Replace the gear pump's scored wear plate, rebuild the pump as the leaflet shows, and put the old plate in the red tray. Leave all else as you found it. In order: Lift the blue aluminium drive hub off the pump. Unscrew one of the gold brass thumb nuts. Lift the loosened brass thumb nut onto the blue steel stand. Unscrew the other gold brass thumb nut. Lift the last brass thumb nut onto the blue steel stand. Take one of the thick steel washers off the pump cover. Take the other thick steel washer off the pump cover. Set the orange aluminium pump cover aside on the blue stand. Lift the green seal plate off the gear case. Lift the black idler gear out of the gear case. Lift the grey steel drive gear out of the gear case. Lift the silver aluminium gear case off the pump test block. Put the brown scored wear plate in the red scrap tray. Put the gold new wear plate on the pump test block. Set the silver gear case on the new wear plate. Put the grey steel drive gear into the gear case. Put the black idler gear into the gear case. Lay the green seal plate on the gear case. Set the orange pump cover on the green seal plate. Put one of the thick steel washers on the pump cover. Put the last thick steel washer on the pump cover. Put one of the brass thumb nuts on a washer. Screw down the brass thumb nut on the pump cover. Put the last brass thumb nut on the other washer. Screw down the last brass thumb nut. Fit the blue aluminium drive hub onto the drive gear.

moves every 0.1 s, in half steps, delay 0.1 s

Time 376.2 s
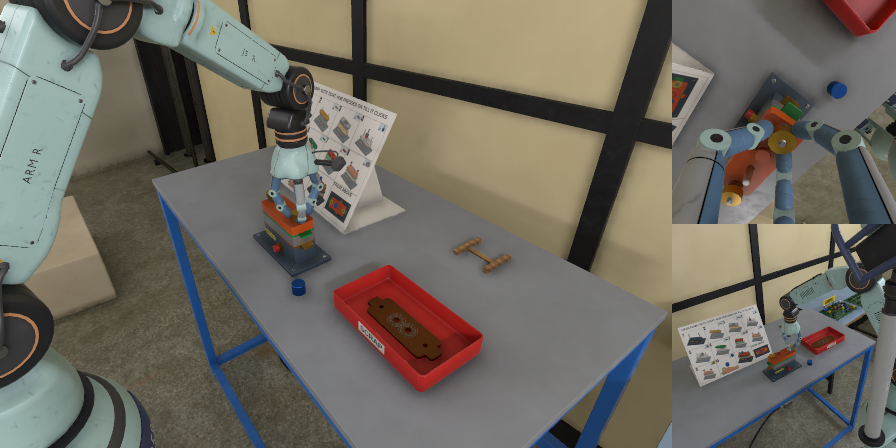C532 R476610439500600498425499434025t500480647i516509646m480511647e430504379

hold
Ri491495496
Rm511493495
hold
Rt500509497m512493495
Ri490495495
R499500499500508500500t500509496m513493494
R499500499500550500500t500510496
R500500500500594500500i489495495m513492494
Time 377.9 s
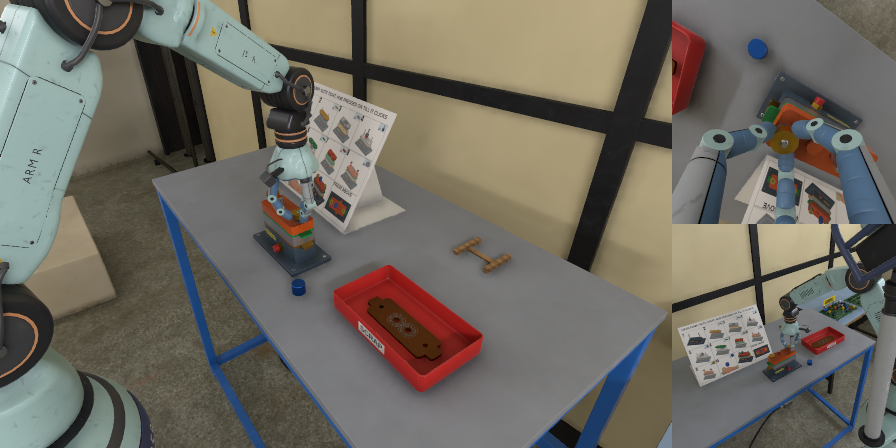C532 R475610439499600498465501594022t500482646i517509646m483513646e430504379

R504500498500620500500
R504500498499620499500
R504500498499620499500
R506500497500620497500i484496493m511488493
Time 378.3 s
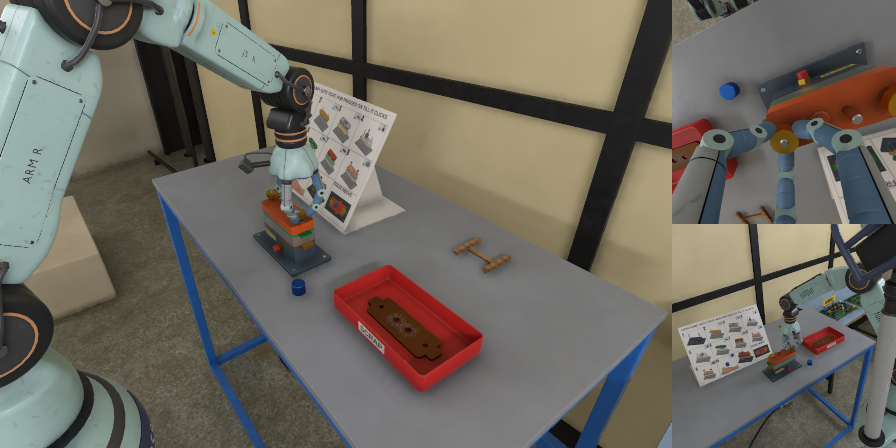C532 R475610439499600499551502586022t500482646i517508646m483513646e431505379

R504500496500620497500
R504500496500620497500
R506500494500620500500
R504500493500620500500
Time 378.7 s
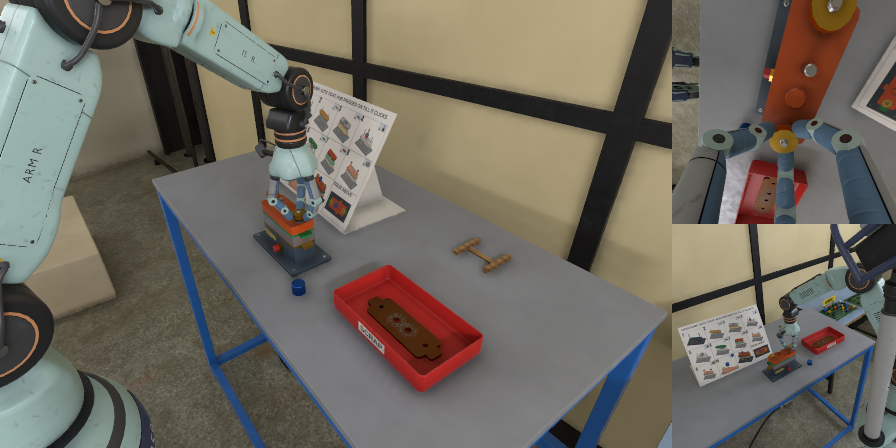C532 R475610439499600499599501514022t500481646i517508646m483512646e431504379

R504500493499620499500
R503500494499618499500t501511495i484498493m510489494
R501500493499618499500
R501500493499620499500
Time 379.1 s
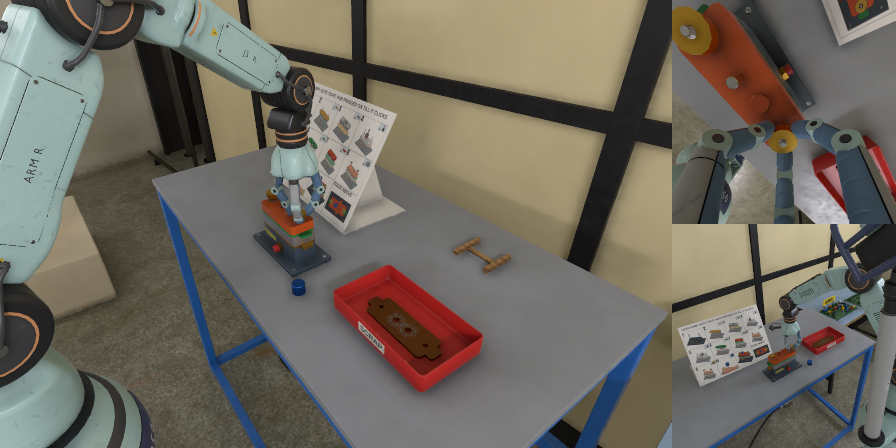C532 R476610439500600499580500440022t500480646i516508646m483511646e431505379

R500500494499620499500
R498500493500620497500
R497500494500620497500
R498500496500612500500t501509496i489498495m510493495
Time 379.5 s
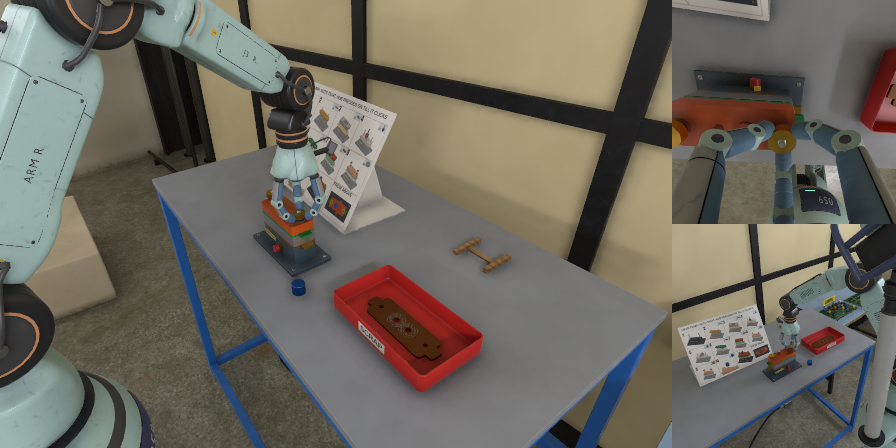C532 R476610439500600499503499400022t500480647i515508646m482510647e431504379

R497500497500570500500t500503499i496499499m504498499
Rt500499500i501500500m500501500
R499500499t500497500i503502500m498502500
Rt500495500i504503500m496502500
